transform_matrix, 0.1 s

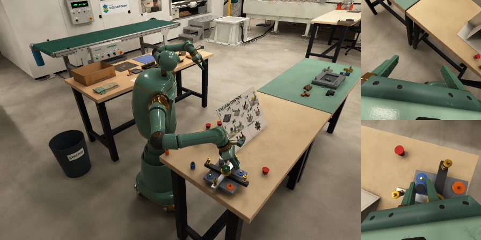R 534 -550 104, 52 -8 -85, -15 -99 0, 27. L 369 435 277, 61 -10 -79, -17 -99 0, 110. Base. Camera 346 -1427 953, -9 83 -55, 100 8 -5
right matrix: 0.844 -0.148 0.515 0.534 -0.127 -0.989 -0.077 -0.550 0.521 0.000 -0.854 0.104; gripper: 0.027
left matrix: 0.776 -0.172 0.607 0.369 -0.136 -0.985 -0.105 0.435 0.616 -0.002 -0.788 0.277; gripper: 0.110
base: 0.000 0.000 0.000

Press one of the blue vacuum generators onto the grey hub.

right matrix: 0.844 -0.148 0.515 0.546 -0.126 -0.989 -0.077 -0.552 0.521 0.000 -0.853 0.102; gripper: 0.017
